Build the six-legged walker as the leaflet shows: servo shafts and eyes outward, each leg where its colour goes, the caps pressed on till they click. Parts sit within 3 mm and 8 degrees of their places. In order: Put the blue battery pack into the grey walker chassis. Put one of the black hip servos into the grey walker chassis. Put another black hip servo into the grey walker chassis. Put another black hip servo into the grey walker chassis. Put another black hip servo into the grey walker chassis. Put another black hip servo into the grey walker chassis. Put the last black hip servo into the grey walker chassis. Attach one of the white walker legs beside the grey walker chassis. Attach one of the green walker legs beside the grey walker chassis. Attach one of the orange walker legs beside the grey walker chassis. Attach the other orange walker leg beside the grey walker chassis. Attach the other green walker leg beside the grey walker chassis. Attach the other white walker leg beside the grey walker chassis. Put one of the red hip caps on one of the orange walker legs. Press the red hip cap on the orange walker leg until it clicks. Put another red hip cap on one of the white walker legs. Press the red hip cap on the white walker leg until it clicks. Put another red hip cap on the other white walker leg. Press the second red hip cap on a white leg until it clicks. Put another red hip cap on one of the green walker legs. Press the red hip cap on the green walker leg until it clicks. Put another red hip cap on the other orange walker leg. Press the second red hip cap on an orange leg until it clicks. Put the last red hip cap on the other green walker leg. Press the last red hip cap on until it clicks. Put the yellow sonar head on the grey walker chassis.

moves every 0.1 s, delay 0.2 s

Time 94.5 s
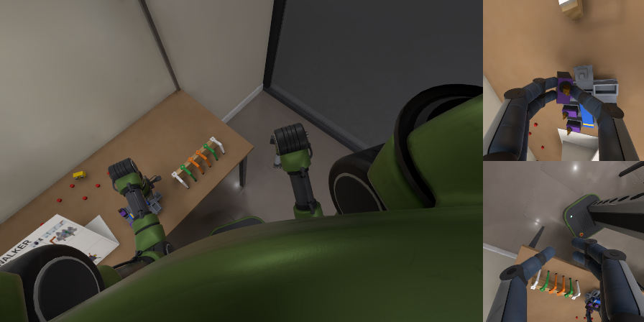C568 R536673328502599487487488402025t500478646i512521647m488521647e558650244 L392722308479595525533531411016t500517645i512484646m488484646e443655237

L504500473478549501500
L504503473476548501500
L505506476476543500500
L505509480478538500500
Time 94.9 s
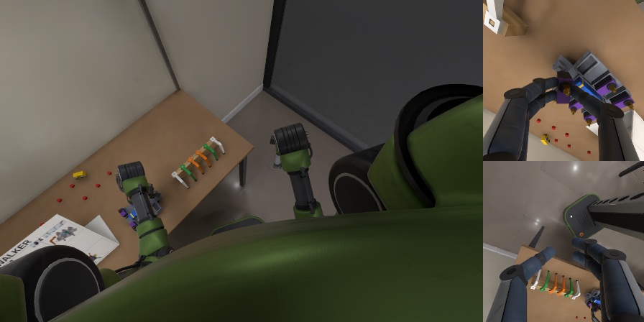C568 R536673328502599487487488402025t500478646i512521647m488521647e558650244 L394723298489599508468504405016t500517645i512484646m488484646e444655235

L505510485483530499500
L504511490487522499500
L502513495492513500500
L501514498
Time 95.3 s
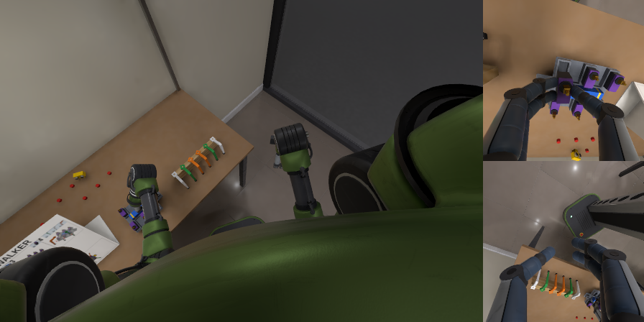C568 R536673328502599487487488402025t500478646i512521647m488521647e558650244 L395726293491599492439488421016t500517645i512484646m488484646e445655234

L501513499
L501509499
L500505499501500500500
L500503499
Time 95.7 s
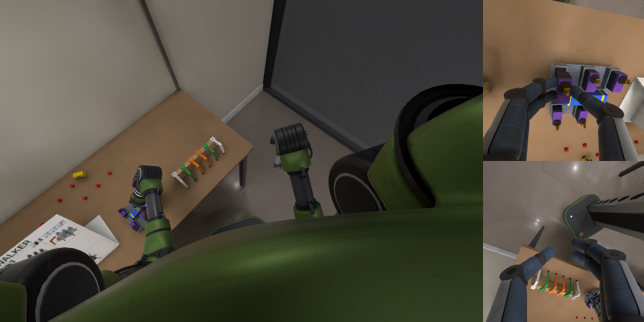C568 R536673328502599487487488402025t500478646i512521647m488521647e558650244 L395730292490599489436485425016t500517645i512484646m488484646e444655235

hold
hold
hold
hold
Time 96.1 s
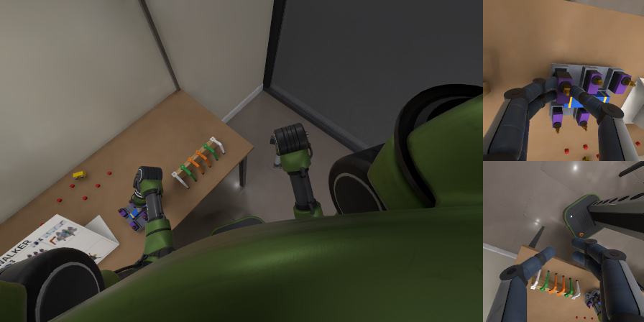C568 R536673328502599487487488402025t500478646i512521647m488521647e558650244 L395731293490599490435486425016t500517645i512484646m488484646e444655235

hold
L502502499500500499500
L503504499500499498500
L502507499
L501508500
L501510500
L501510500
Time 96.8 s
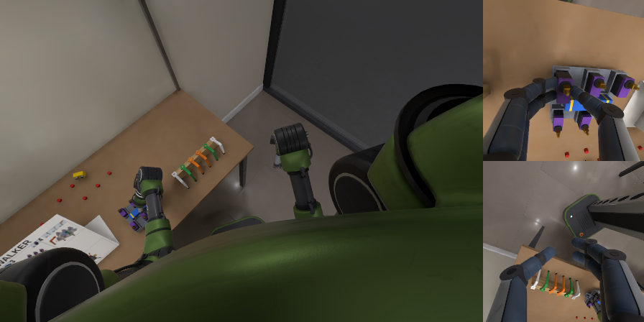C568 R536673328502599487487488402025t500478646i512521647m488521647e558650244 L396734292492599489436487424016t500517645i512484646m488484646e444655236

L501508499
L500506499
hold
hold
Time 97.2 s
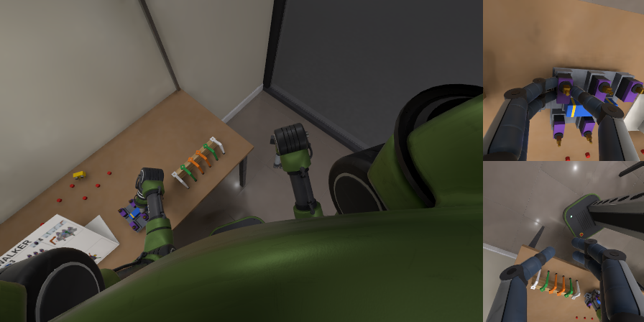C568 R536673328502599487487488402025t500478646i512521647m488521647e559650244 L396737293492599490436487424016t500517645i512484646m488484646e444655237

hold
Lt500493498i500506498m500506498
Lt500498499i500502499m500502499
Lt500501500i500499500m500499500
Lt500502500i500498500m500498500
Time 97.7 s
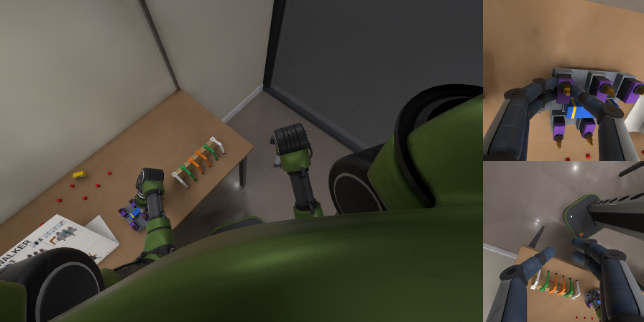C568 R536673328502599487487488402025t500478646i512521647m488521647e558650244 L396737293492599490436487424016t500517645i512484646m488484646e443655237

Lt500503500i500497500m500497500
Lt500504500i500496500m500496500
Lt500504500i500496500m500496500
Lt500503500i500496500
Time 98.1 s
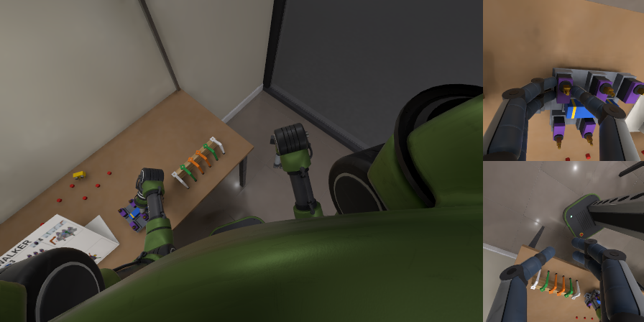C568 R536673328502599487487488402025t500478646i512521647m488521647e558650244 L396737293492599490436487424023t500521645i512481646m488481646e443655237

Lt500502500m500498500
hold
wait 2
L501496499
L501492499t500498500i500503500m500502500
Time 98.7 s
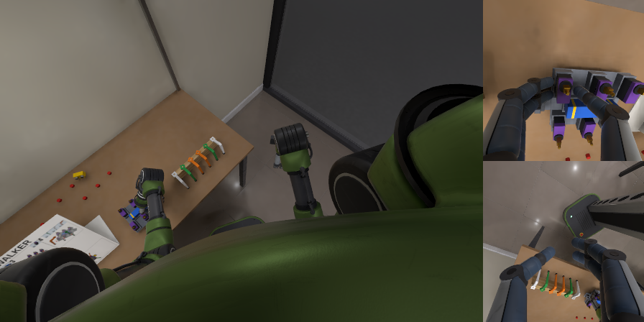C568 R536673328502599487487488402025t500478646i512521647m488521647e558650244 L396737293492599490436487424029t500524645i512477646m488477647e443655237

L501482499t500497499i500502499
L500475499501499500500t500498500i500502500
L500472500505492501500t500497499i500502499m500502499
L501473500510483502500t500500501i500500501m500501500
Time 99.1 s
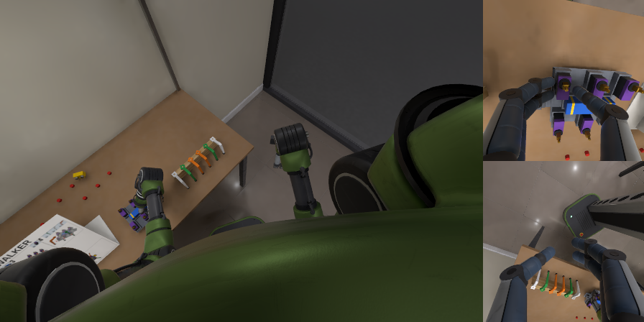C568 R536673328502599487487488402025t500478646i512521647m488521647e558650244 L396731293492599490436487424025t500522645i512479646m488479646e444655235

L503474503517473503500t500497500i500502500m500503500
L505474508522465504500t500494498i500504499m500505499
L509479512526458503500t500501500i500500501m500499500
L513485516527454502500i500499501
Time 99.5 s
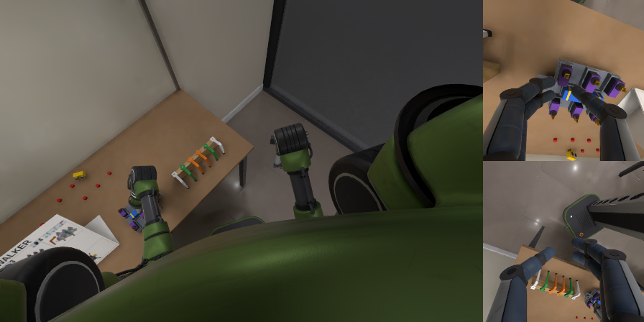C568 R536673328502599487487488402025t500478646i512521647m488521647e558650244 L397723294489599505459500409020t500519645i512481646m488482646e446655231

L517491518526451500500i500498501m500497501
L519494521523449498500
L520496522518447495500
L521496523514446493500
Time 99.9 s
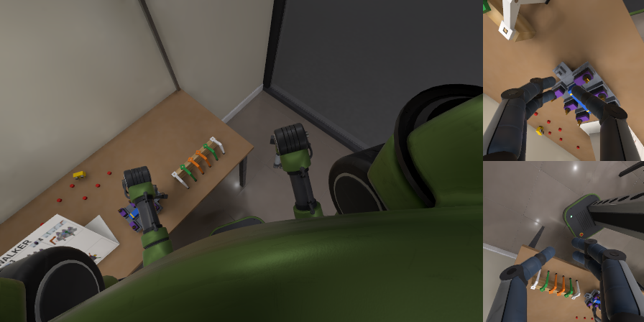C568 R536673328502599487487488402025t500478646i512521647m488521647e558650244 L402719302476593527522532408024t500521645i512480647m488480647e448654226

L521496524511445491500
L521495524508445489500
L521495525506445488500
L521494525505445487500
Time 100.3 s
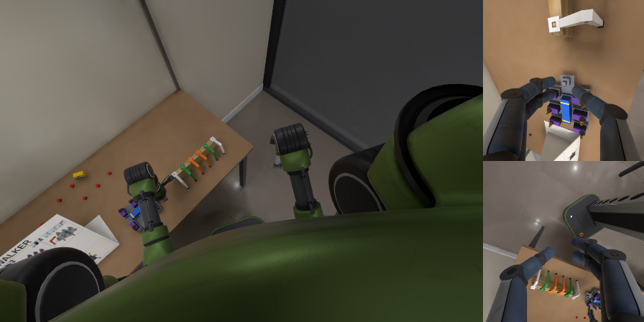C568 R536673328502599487487488402025t500478646i512521647m488521647e558650244 L409717311469593520576537446025t500522645i512480647m488480647e447654229

L521494524504444486500
L520494524504444486500
L519496523503444485500
L518499522503446485500
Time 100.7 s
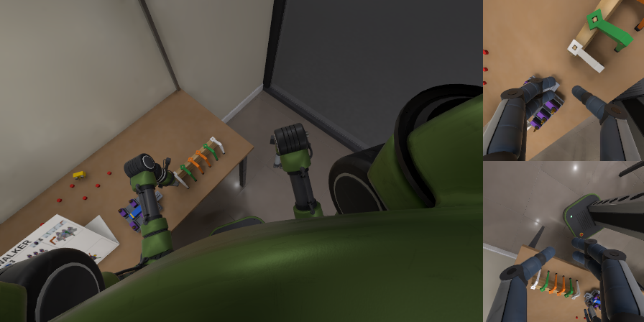C568 R536673328502599487487488402025t500478646i512521647m488521647e558650244 L416715319475597505597524507025t500522645i512480647m488480647e445655234

L515503518502450486500
L511507514502456488500
L507510508501464490500
L504512504501473493500
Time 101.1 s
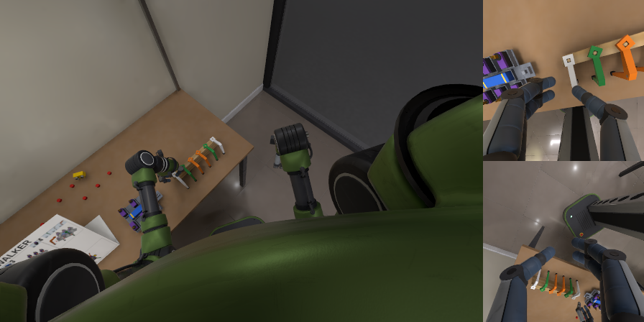C568 R536673328502599487487488402025t500478646i512521647m488521647e558650244 L421716324489599497582511556025t500522645i512480647m488480647e444655236

L501514501501484496500
L500515499
L500513499
L500509499
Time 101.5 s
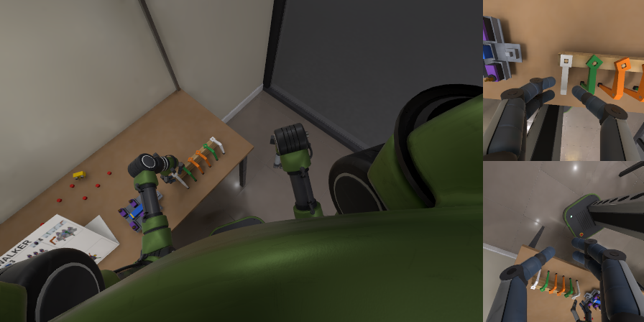C568 R536673328502599487487488402025t500478646i512521647m488521647e558650244 L422722326497600496566505575025t500522645i512480647m488480647e444655235

L500505500
hold
L501501499
hold
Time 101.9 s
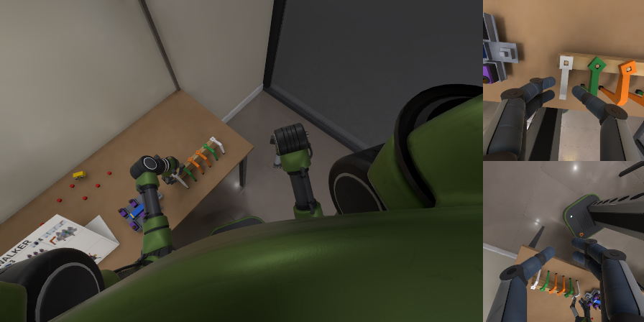C568 R536673328502599487487488402025t500478646i512521647m488521647e558650244 L422724326497600496566505575025t500522645i512480647m488480647e444655236

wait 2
L500503499
L499508499500499500500
L499512499
L500514499
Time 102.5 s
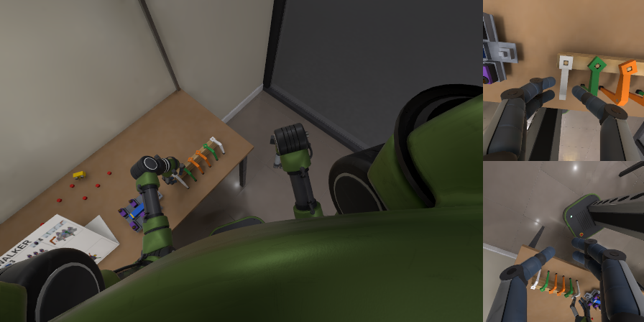C568 R536673328502599487487488402025t500478646i512521647m488521647e558650244 L422725326497600496566505575025t500522645i512480647m488480647e444655236

L500513499
L500511499500500501500t500496500i500505500m500504500
L500508499t500495500i500506500m500505500
L501506499m500505500
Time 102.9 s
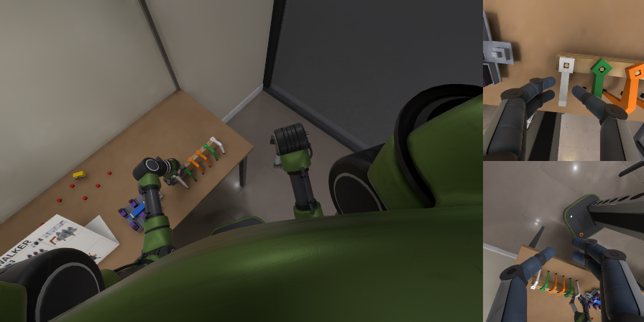C568 R536673328502599487487488402025t500478646i512521647m488521647e558650244 L422729326497600496566505575024t500522645i512480647m488480647e444655237

Lt500495500i500506500m500505500
Lt500495500i500506500m500505500
L500500499t500495500i500506500m500505500
Lt500498500i500501499m500505500
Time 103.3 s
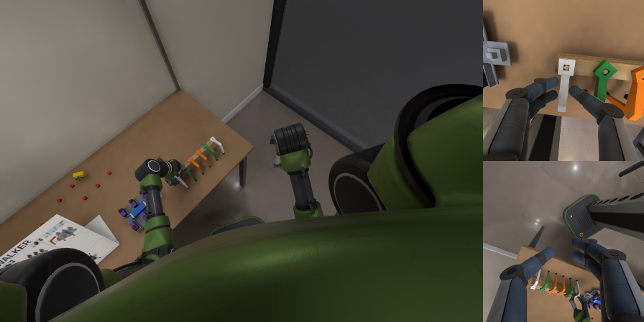C568 R536673328502599487487488402025t500478646i512521647m488521647e558650244 L422731326496600496566506575011t500515645i512487647m488486647e444655237

Li500503499m500501500
L500499499t500495498i500505498m500503498
L500497499t500492496i500508497m500505497
L500494499t500491496i500508497m500507497
L500490499
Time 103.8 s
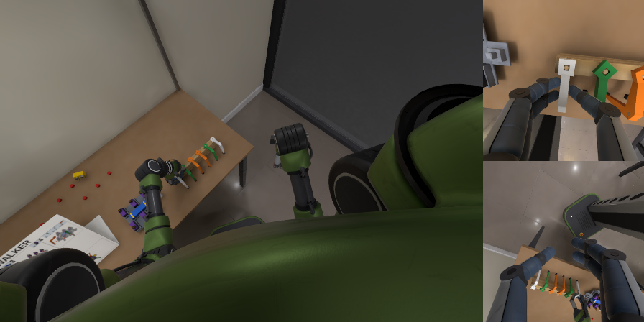C568 R536673328502599487487488402025t500478646i512521647m488521647e558650244 L422731326496600496566506575008t500514646i512488647m488488647e444655237

L500486499
L501480499i500508497
L500475499500500499500
L493472497499500498500
